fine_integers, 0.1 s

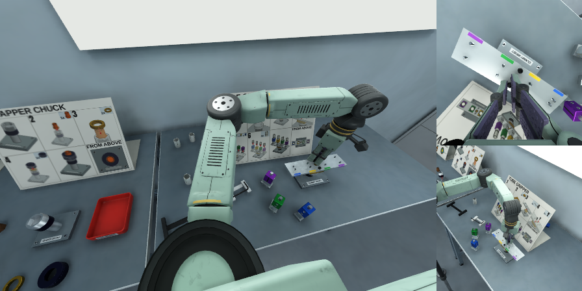R 486 -457 94, 0 0 -100, -54 84 0, 6. Base. Head -12 48. Camera 233 -16 544, 65 -14 -74, -21 -98 0
48604,-45685,9439,-8881,30127,4,620,0,0,0,-2111,8371

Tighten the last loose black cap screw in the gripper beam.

48604,-45685,9439,-1903,31350,1,416,4,-10,0,-2122,8365
